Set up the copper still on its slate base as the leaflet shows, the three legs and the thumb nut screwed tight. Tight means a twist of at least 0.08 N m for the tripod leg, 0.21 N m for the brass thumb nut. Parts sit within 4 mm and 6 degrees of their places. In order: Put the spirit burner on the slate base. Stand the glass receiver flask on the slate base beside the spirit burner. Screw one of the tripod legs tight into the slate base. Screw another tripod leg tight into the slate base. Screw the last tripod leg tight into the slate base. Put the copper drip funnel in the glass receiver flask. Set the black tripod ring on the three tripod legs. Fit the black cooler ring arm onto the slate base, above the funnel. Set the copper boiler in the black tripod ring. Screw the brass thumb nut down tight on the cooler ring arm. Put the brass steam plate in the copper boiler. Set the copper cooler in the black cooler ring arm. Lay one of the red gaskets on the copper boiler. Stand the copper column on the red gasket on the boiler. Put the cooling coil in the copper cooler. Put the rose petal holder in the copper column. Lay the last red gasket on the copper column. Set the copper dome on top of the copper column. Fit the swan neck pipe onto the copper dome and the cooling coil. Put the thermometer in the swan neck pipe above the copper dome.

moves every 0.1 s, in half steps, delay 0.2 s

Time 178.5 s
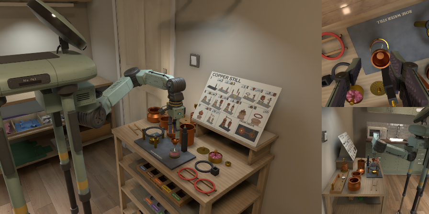C523 R523643500499600500475500597048e468592571

R568500443499560498500e571518444
R575502449499560498500e565516444
R580502458499558498500e558514442
R582502461499558498500e554514439
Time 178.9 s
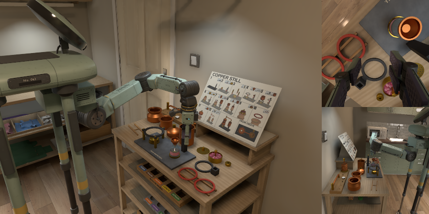C523 R539644487499600500524500597048e484595559

R579506465499558498500e549516441
R570510470501560497500e540516447
R557516477501558497500e531516457
R543518484499548498500
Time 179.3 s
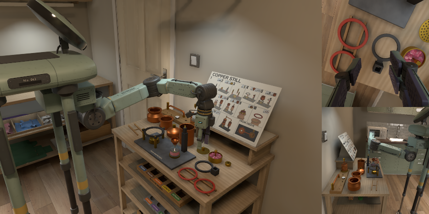C523 R553645480499600500559501581048e494599546

R534522488499534498500
R534536488499520498500
R537552484
R531570486e515532482
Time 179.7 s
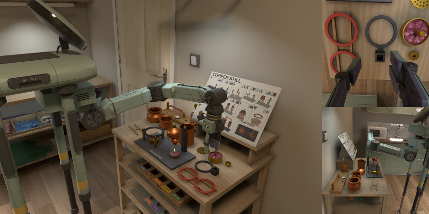C523 R561650477499600500578501562048e499603540

R522576490e509532490
R511560496
R504540499
R500518500
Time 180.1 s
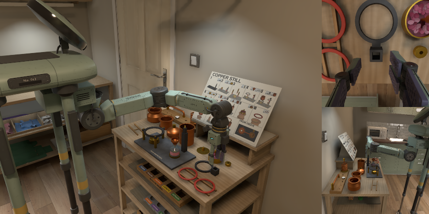C523 R566664474499600500578501562048e502609536

hold
hold
R501506502
R501516502
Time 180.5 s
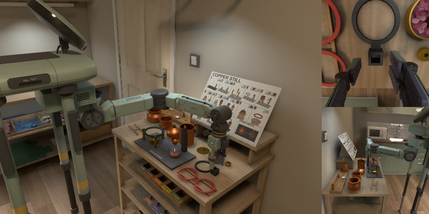C523 R566667474500600500578500562048e502611537

R501530502
R500540500
R500536500
R500524500
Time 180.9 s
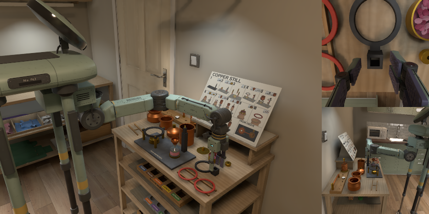C523 R567672475499600500578500562048e502614537

R500512500
R500506500
R500502500
R500500500500500500470
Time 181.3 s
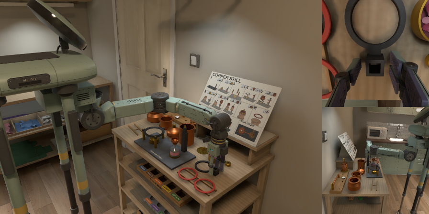C523 R567676475500600500578500562048e502616537

hold
hold
R500500500
hold
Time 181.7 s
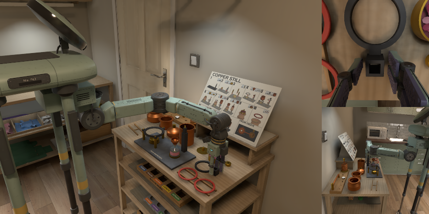C523 R567676475500600500578500562035e502616537

hold
hold
hold
hold
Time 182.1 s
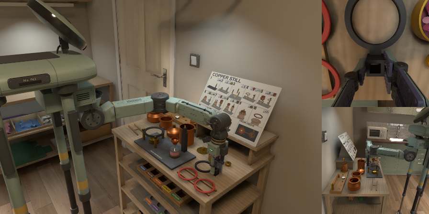C523 R567676475500600500578500562028e502616537

hold
R500488500e498484501
R499472503e499478503
R496444506e496470506
